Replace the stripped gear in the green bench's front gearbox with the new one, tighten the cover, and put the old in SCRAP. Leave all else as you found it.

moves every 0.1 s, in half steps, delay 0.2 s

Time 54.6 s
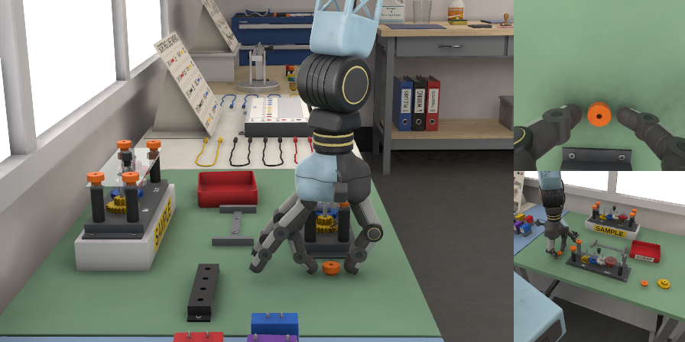C516 R526610511500600500400500502039t500468676i530616664m500530678r470616664e559432533

Rr500504497
hold
Ri500501499
R500498500t500501500
R500488500
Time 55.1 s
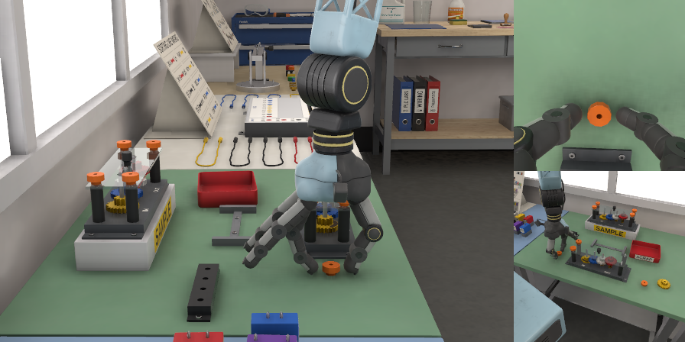C516 R526610511500600500400500502038t500468676i530624658m500530678r470625657e559432533

R500470500
R499446503500502500500
R498424505500508500500
R496410514500514500500
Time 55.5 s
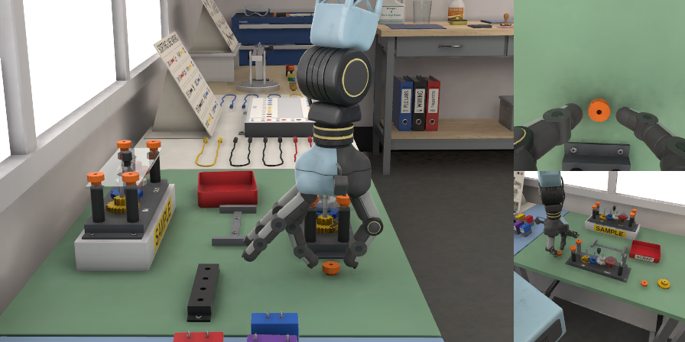C516 R526606511500600500400500503038t500469676i530624657m500530678r470625657e560430534

R493404529500516500500
R488414548499518498500
R482434570499520498500
R476464584499520498500
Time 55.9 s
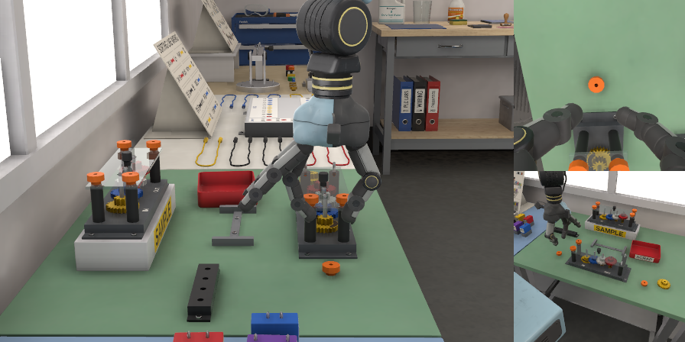C516 R525587515499600500401499512038t500469676i530624657m500530678r470625657e572418541

R475492590501518497500
R481520573501514497500
R490538540500508500500
R496542514501504502500
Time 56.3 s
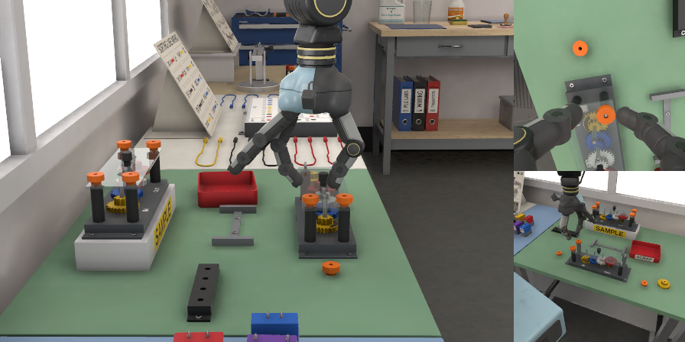C516 R521581532500600500403500526038t500469676i530624657m500530678r470625657e578413552

R499532503
R500520500
hold
hold
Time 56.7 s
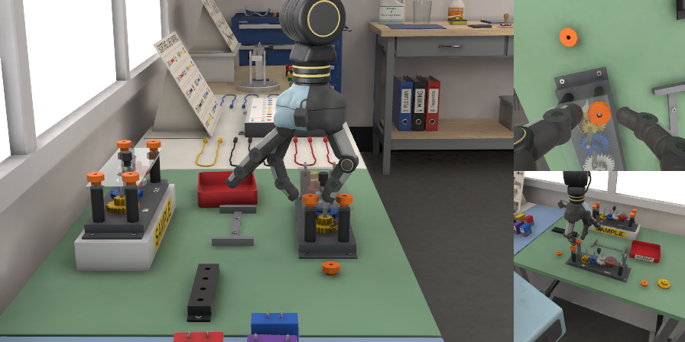C516 R520588535500600500404500528038t500469676i530624657m500530678r470625657e573418553

hold
hold
Rt500504500m500496500
R501500502t500505500m500495500
Rt500505500m500495500
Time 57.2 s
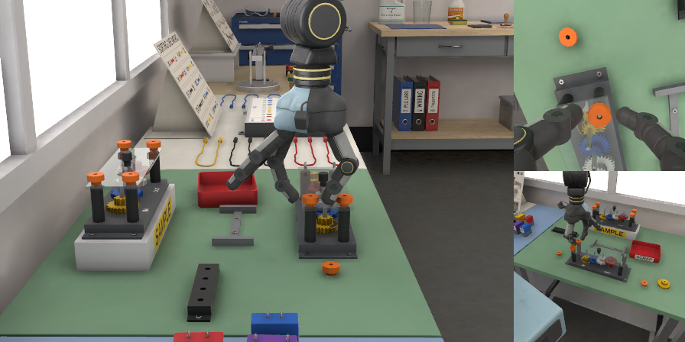C516 R520589535500600500404500528037t500469676i530624657m500529678r470625657e572418552

Rt500505500m500495500
Rt500505500m500495500
Rt500505500m500495500
Rt500501499m500498499
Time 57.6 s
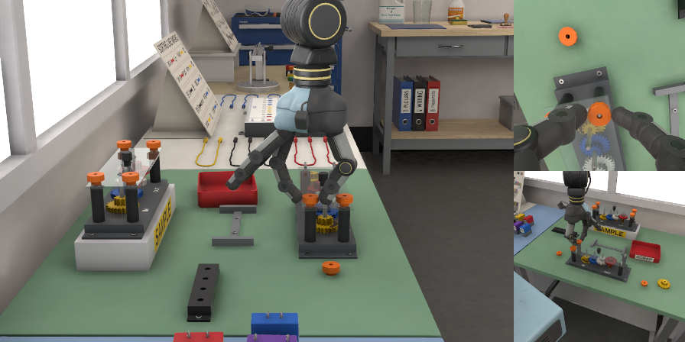C516 R520589536500600500404500528026t500475676i530624657m500524678r470625657e572418552

Rt500507497i500496503m500488495r500497502
Rt500513495i500493506m500478491r500494505
Rt500517494i500492506m500474489r500493506
R500500500500474500500t500516494i500492506r500492506
R500500500500432500500t500516494i500492506r500492506e497508543
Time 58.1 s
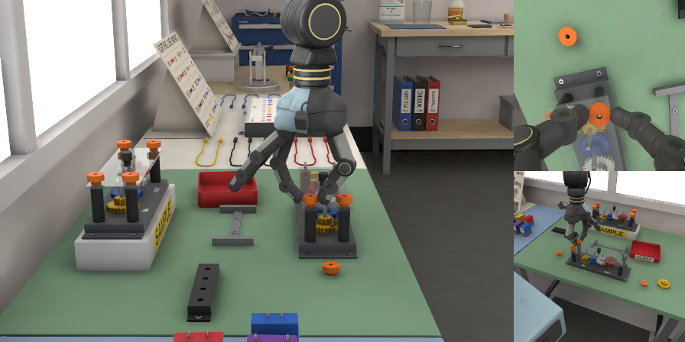C516 R520589536500600500404500528022t500476675i530621660m500522678r470622659e572418552

R500500500500404500500i500492505r500492506
R500498500500394500500i500492505r500492505
R502498499500394500500i500492505r500492505
R500500500500394500500i500492505r500492505
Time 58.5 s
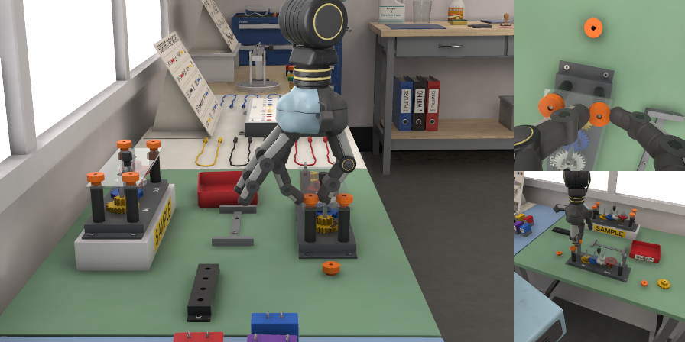C516 R520589536500600500402500479021t500477675i530610668m500521677r470611667e571419559

R500500500500396500500i500492504r500492505
R500498500500396500500i500492504r500493504
R500500500500394500500i500493504r500496502
R500500500499394498500
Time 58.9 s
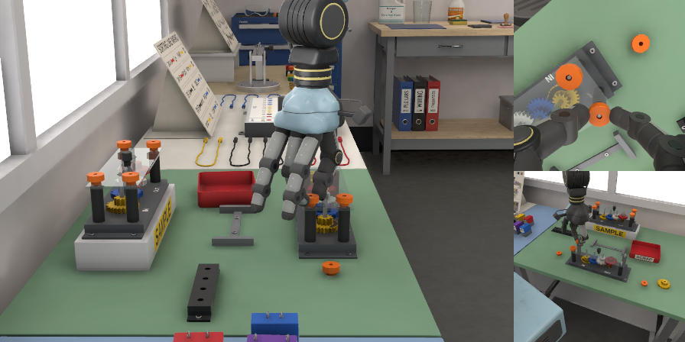C516 R520589536500600501445500417021t500477675i530600673m500521677r470602674e571422570

R500498500499422498500r500498501e498522554
R500500500498464501500
hold
R502498499500500500500
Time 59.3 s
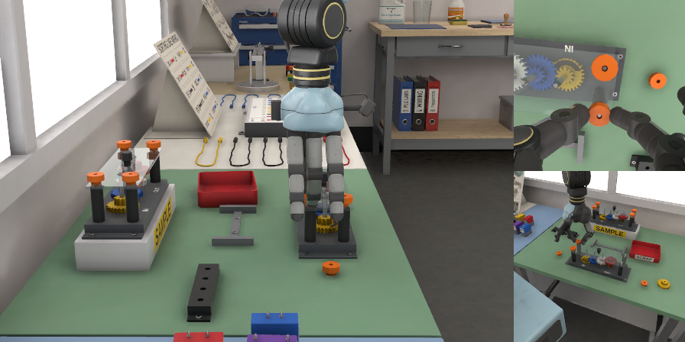C516 R520589536500600500503500400021t500477675i530595676m500521677r470599675e570426581

hold
Rm500476490r500499500
R498500497t500508497m500488496
R496500493t500499500m500499500r500501500
R488498486m500501500r500501500
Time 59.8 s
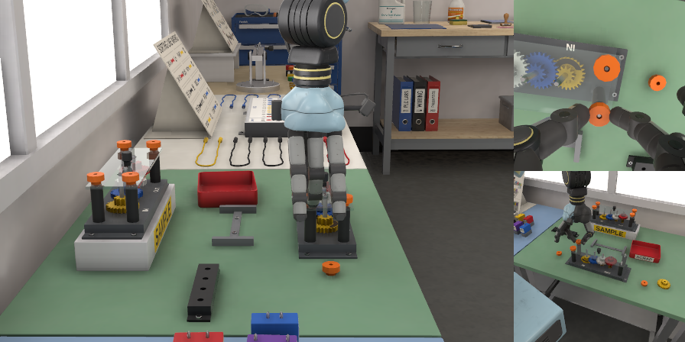C516 R520589536500600500506500400021t500477675i530595677m500521677r470597676e570427582

R477498476
R473498467t500502499m500502500
R476500461t500503499m500503500
R490500457t500502498m500505500
